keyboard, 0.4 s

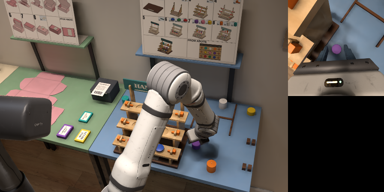R 118 1035 871, -15 88 44, 95 -1 32, 52. Base. Camera 1090, -7 66 75, 99 11 0

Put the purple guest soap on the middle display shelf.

> d1 f21
